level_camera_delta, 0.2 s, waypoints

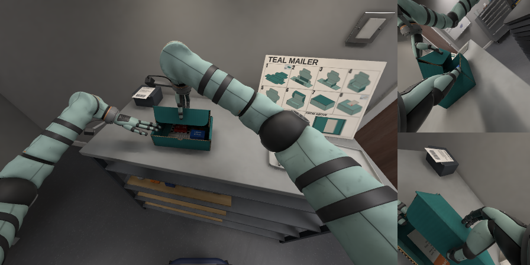R -57 299 400, -2 98 -22, 12 22 97, 59, tips 13 4 105, 18 75 106, 3 76 105. L -236 401 373, 22 97 2, -97 23 -7, 25, tips 47 -87 62, 23 -122 80, 4 -129 86. Base. Head 0 31. Camera 1269, 0 71 70, 100 0 0

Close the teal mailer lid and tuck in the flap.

R499503498499500500484t501509500i500500499m500500500 L497509501499500504485t500500500i500508508m501506507 B500500500 E499500
